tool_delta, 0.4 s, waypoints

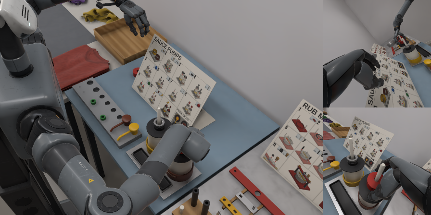R 71 922 662, -33 93 18, 49 0 87, 70, tips 17 3 124, 27 90 125, 6 90 125, -13 40 67. L -98 764 1136, 28 93 -24, -71 37 60, 34, tips 16 -21 124, 26 -72 125, 6 -72 125, -13 -40 66. Base. Camera 1967, 0 74 68, 100 0 0

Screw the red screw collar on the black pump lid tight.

R500501499520500449499t499500500i500500500m500501500r500500499 L500500500t500501500i500499500m500500500r500500500 B500500500
